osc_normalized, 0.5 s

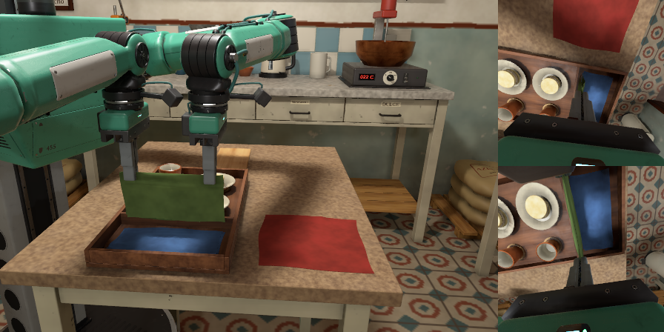R 364 -89 121, -1 0 -100, 39 -92 0, 2. L 499 -32 120, -1 0 -100, 39 -92 0, 2. Base. Camera 855 -581 373, -43 84 -34, 89 46 1

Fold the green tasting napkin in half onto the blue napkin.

[0.001, 0.010, -0.005, 0.000, 0.000, 0.000, 0.99, 0.001, 0.010, -0.006, 0.000, 0.000, 0.000, 1.00, 0.000, 0.000, 0.000]
